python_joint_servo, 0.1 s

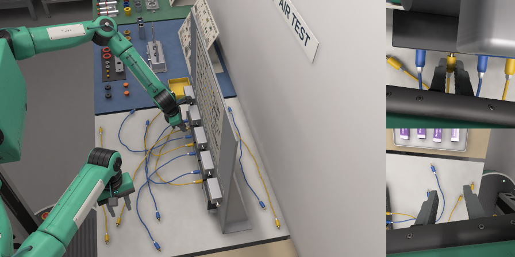R joints 102 71 -105 131 -97 91 -44, 431 -349 334, 5 -16 -99, -97 -25 -1, 40. L joints 80 25 -120 74 64 -41 65, 718 169 69, 39 -3 -92, -8 -100 0, 14. Torso joints 831. Base. Camera 540 -936 1355, 13 64 -76, 98 -20 0
right.servo_j([1.774, 1.238, -1.835, 2.292, -1.696, 1.591, -0.776])
right.gripper.move(0.040)
left.servo_j([1.390, 0.430, -2.090, 1.286, 1.123, -0.723, 1.127])
left.gripper.move(0.014)
torso.move(0.831)
base.move(0.000, 0.000, 0.000)

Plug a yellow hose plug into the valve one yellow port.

right.servo_j([1.772, 1.234, -1.836, 2.283, -1.696, 1.589, -0.780])
left.servo_j([1.383, 0.418, -2.084, 1.249, 1.110, -0.704, 1.123])
left.gripper.move(0.000)
